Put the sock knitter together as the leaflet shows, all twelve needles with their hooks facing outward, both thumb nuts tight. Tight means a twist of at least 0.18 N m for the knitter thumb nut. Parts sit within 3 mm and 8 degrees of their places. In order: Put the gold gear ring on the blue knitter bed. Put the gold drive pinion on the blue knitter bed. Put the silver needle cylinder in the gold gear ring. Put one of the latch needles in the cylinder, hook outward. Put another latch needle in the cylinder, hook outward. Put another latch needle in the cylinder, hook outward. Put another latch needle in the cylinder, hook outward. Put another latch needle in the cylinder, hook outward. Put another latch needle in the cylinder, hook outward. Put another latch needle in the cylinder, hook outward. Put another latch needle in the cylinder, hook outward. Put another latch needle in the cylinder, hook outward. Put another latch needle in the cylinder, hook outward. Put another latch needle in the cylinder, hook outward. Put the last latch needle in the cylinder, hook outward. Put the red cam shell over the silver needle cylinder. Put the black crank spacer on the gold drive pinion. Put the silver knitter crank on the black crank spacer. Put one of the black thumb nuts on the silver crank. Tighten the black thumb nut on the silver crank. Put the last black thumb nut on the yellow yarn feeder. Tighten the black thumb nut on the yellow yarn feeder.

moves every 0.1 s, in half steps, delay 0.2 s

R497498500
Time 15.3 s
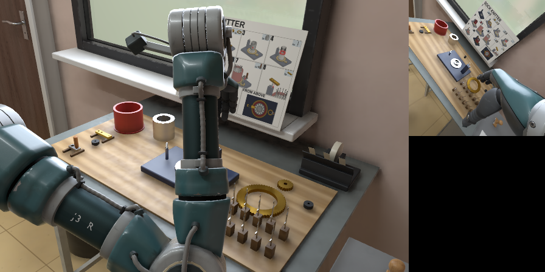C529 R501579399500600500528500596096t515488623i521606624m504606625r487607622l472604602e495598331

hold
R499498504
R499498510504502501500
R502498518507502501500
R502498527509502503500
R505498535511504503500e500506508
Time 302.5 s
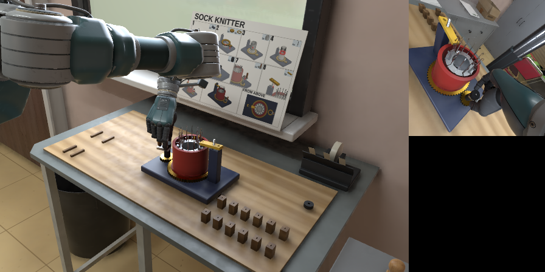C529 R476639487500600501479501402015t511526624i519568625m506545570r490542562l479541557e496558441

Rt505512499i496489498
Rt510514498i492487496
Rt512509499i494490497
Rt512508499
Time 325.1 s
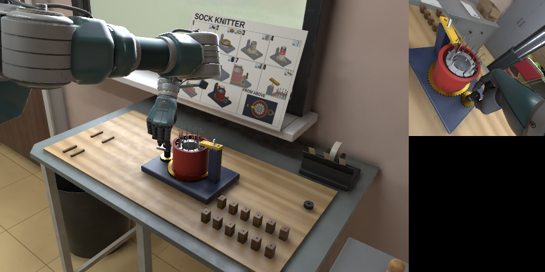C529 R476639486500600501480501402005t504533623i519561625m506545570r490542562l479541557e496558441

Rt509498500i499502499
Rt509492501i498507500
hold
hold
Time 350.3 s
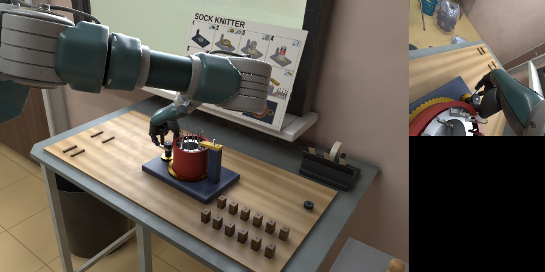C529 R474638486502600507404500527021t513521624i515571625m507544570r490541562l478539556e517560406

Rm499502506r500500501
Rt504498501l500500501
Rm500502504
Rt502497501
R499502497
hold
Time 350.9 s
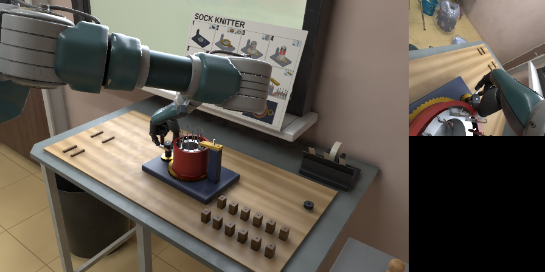C529 R474638486502600507404500527018t517523624i515570626m506543577r490540566l478539560e517560406

Rt501496500m500501501
Rt500496500
hold
R499502497500498500500m500501500
R500502500500482500500t500496500m500500499
R501502503500462500500t500495500
R498500499500504500500m500500498
R495498497t499497500
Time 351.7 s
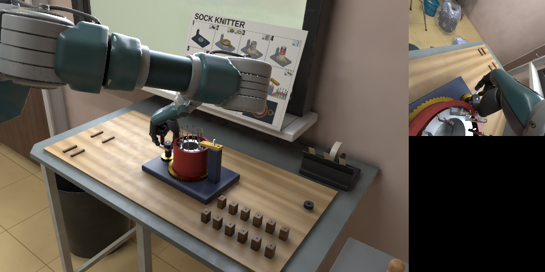C529 R474638486502600507403501522019t517522625i515570626m506544577r490540566l478539560e517561407

hold
Rt501498500m500500499
Rt501499500
R499500497500502500500
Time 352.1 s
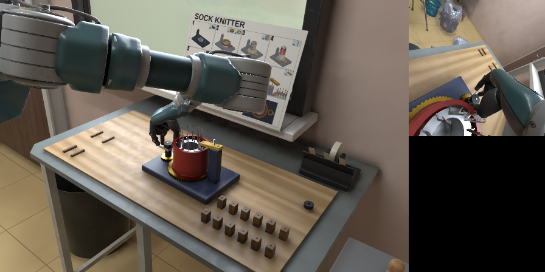C529 R474638486502600507403501524021t514520624i515569626m506544575r490540566l478539560e517560406

R498500496500516500500
R498500496500530500500t501499500
R498500496502540501500i500501500
R499500497502542501500t502499500
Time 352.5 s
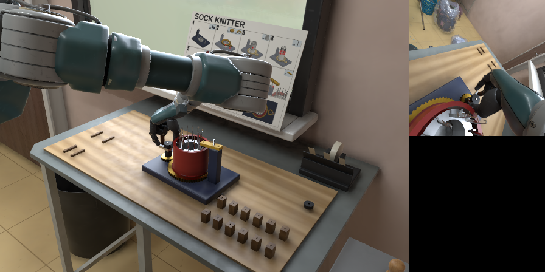C529 R474638486503600507405501530021t514521624i515569626m506544574r490540566l478539560e517560406

R499500497502542501500
R501502498500540500500m500499501
R499502497499528502500t502498501
hold
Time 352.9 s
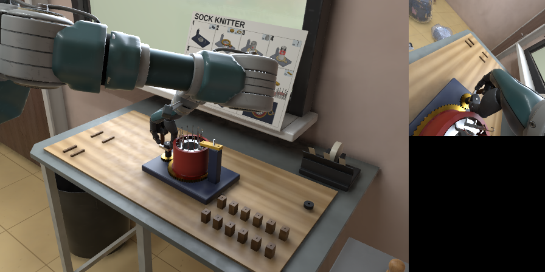C529 R474637486505600507417500556019t515523624i515570626m506544574r490540566l478539560e519558401

R499504497
Rt501498500
Rt500503500i500496500
Rt499507500i500494500
Ri500493500
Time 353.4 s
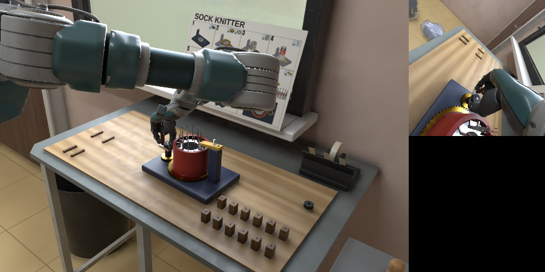C529 R474637486504600506422500563020t516522625i515570626m506543575r490540566l478539560e520557400

R498502499t499506499i500493499
Rt500501499i500493499
Ri500494500
hold
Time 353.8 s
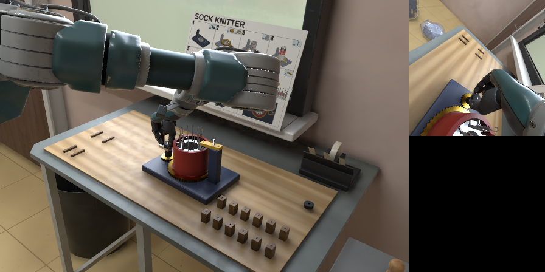C529 R474637486504600506422500563010t515528625i516563626m506543575r490540566l478539560e520557400

Rt499500500i500495500
Rt500503500i501495499
R497504498t501516496i503484494m500500498r500500498l501500498
Rt502527490i505474487m500500497r500500497
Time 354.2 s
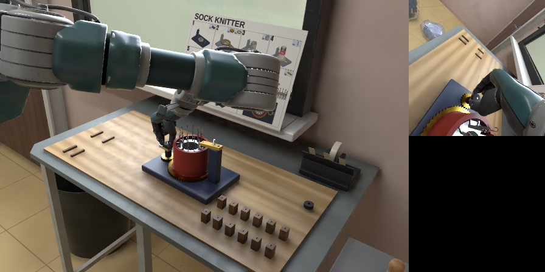C529 R474637486504600506422500563009t515527624i516559626m506543575r490540566l478539560e520557400

R497502498t503531487i506470483m500500497l501500497
Rt503531487i506470484m500500497r500500497l501500497
Rt500522490i504479488m500500497r500500497
R501502503t500521491i504480489m500500497l501500498
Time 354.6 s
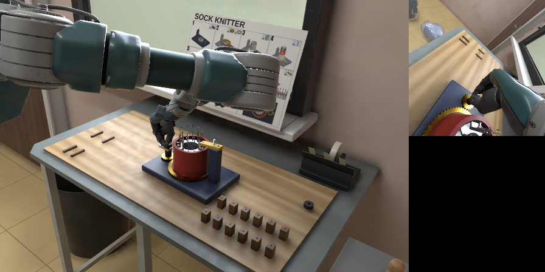C529 R474637485504600506422500563000t519538621i518547622m506543572r490540563l479539557e520557400

R499502502t500522490i504479488m500500497r500500497l500500498
R499502502501500498500t497498503i499506504m500500505r500500505l499500504
Rt497500503i499505504
R497502501i499503502l500500505
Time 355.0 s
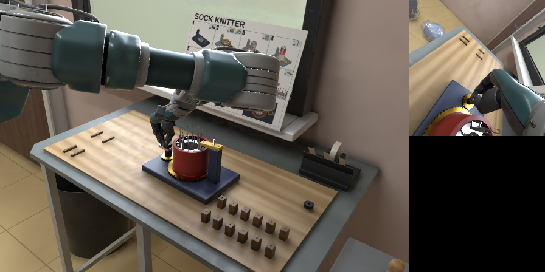C529 R473638485504600506422500563000t518538622i518547622m506543568r490540560l479539554e520557400

Rt497505500
R497502501t497506500
Rt498509498i501495499
R497500498t498510497i501494498m500500499r500500498l500500498
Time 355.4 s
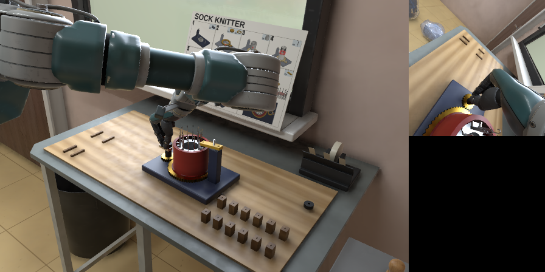C529 R473638485505600506422500563000t518537625i517550625m506543573r490540566l479539560e520557400

Rr500500499l500500499
Rt502535482i506469482m500500497r500500497l501500497
Rm500500497r500500497
Rm500500497l501501497
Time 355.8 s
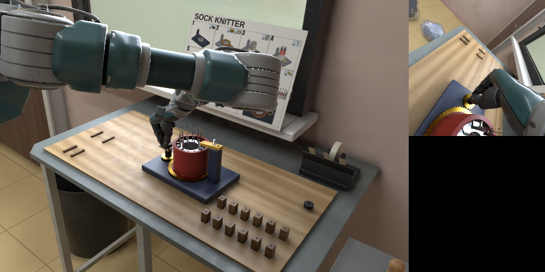C529 R474638484505600506422500563000t517539625i517550625m506543573r490540565l478539558e520557400

Rt502533483i507468480m500500497r500500497
R496498500t502530485i506471483
Rt500513494i502490495m500500501r500500501l501500501
R497498501t498492499i498515502m500500505r500501503l500500503
Rt497482500i497524501m500500506r500500504
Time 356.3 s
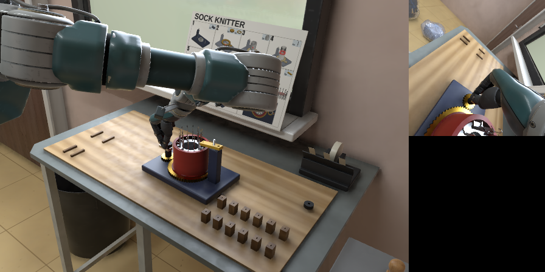C529 R473638484505600506422500563000t518541624i517546624m506544568r490540561l479540555e520557400

Rt497483501l500500503
Rt498486501i499513500r500500502l500500502
Rt500495500
Rt500499500
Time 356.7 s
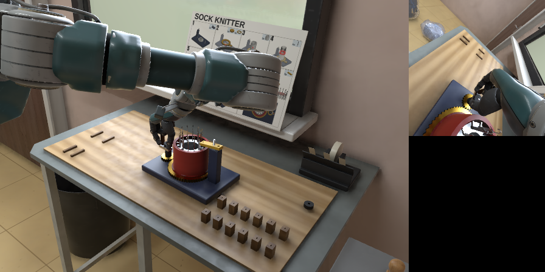C529 R473638485505600506422500563016t515525625i515568625m506543574r490540565l479540559e520556400

Rl500499500
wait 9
Rm499500500
hold
hold
R497482498
R497466498m501500500
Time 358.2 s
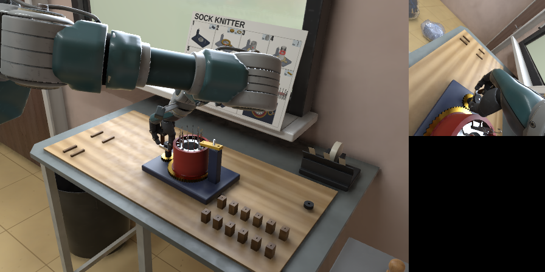C529 R473638485505600506422500563019t515523625i515570625m506543575r490541566l479539559e520556399

R498454499
R497454501500498500500
R497450501500488500500
R497452501500474500500
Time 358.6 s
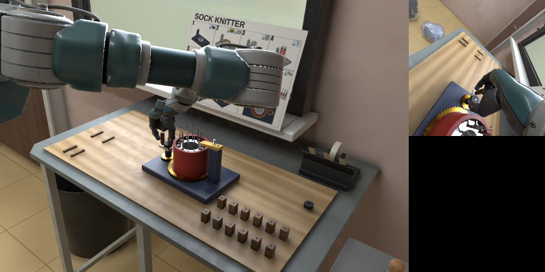C529 R474632484505600506422500563019t515523625i515570625m506543575r490541566l479539559e521554398

R500464500497456501500
R499482502497444501500
R498496503497438501500
R499502502497436501500
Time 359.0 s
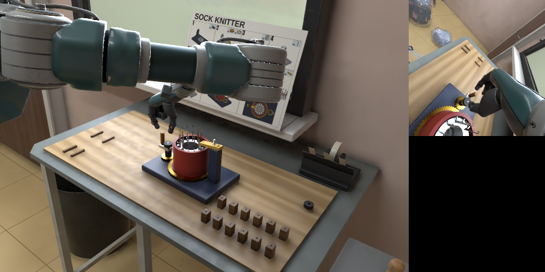C529 R474623484504600506413500549019t515523625i515570625m507543574r490541566l479539559e521552399

R502502501497436501500
R502500501497436501500
R499500502498436499500
R498500503498436499500
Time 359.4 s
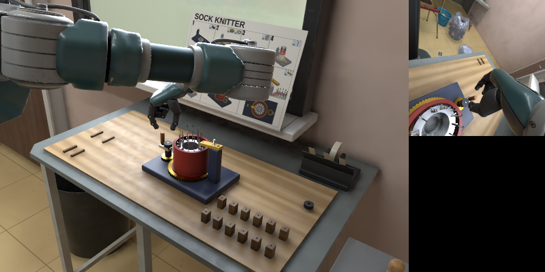C529 R474623485500600506400500506019t515523625i515570625m507543574r490541566l479539559e518555408

R501502503498438499500
R501502503497438498500
R501502503498436496500
R499502502499436497500
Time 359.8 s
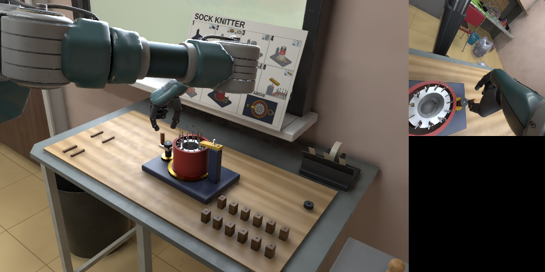C529 R475623486498600504408499461019t515523625i515570625m507543574r490541566l479539559e512556420

R500502500499436497500
R500502500498438496500
R499502502498438496500
R499502502499438497500
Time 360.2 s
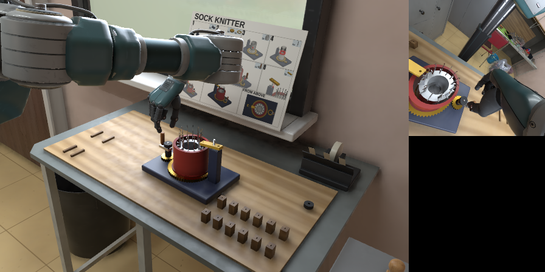C529 R475624486497600502434500425019t515523625i515570625m507543574r490541566l479539559e506555430

R499500502499436497500e472480537
R499500502499438497500e474466533
R499500502499442497500
R497500501499452497500e482474522
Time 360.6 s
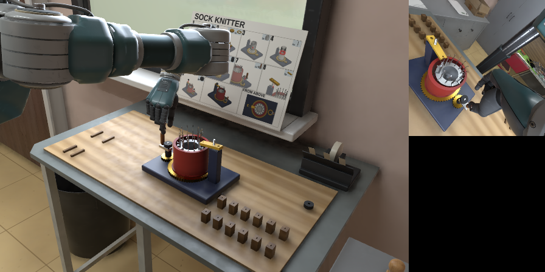C529 R476625486498600501473500404019t515523625i515570625m507543574r490541566l479539559e500553438

R498502499499472497500
R498498499501490498500
R498500499500498500500
hold
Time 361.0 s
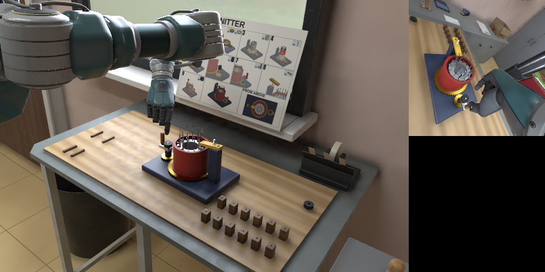C529 R476625487500600500506500400019t515523625i515570625m507543574r490541566l479539559e497547442

hold
R497498498
hold
R498508499500504500500t500501500i500499500
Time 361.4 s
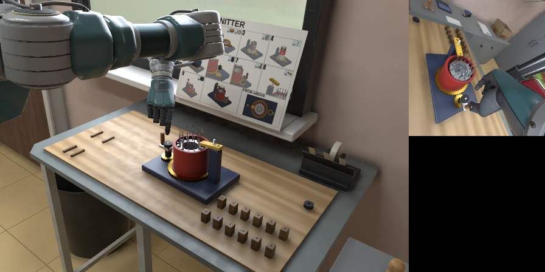C529 R476625487500600500507500400019t515523625i515570625m507543574r490541566l479539559e497547442

R498524499500512500500
R498538499500516500500
R498540499501514498500
R497536501501510498500
R496530500
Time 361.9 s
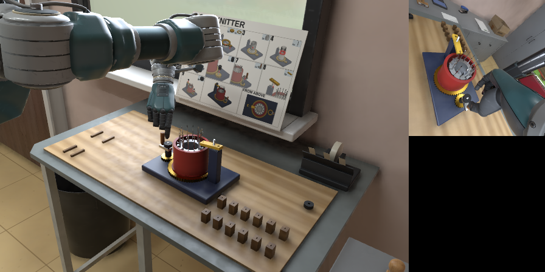C529 R476629487500600500501500400018t515523625i515570625m507543574r490541566l479539559e496550442

R497526498500502500500
R497524498
R498518499
R498508499
